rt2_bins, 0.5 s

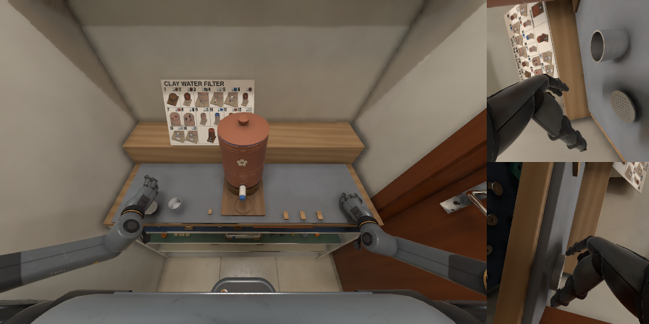R 465 -512 38, 58 -67 -46, 79 61 12, 60, tips 17 -6 124, 28 99 125, 6 44 75, -13 40 66. L 456 417 130, 51 70 -50, -84 52 -12, 96, tips 17 13 122, 29 -106 123, 6 -107 124, -18 -106 121. Base. Head 0 50. Camera 127 0 725, 64 0 -77, 0 -100 0

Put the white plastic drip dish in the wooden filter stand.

0 128 128 124 128 128 128 102 128 131 128 128 126 128 128 128 128 128 128 128 128 128 128 128 128 128 0 128 128 128 128 128 128 128 128 128 128 128 128 128 128 128 128 128
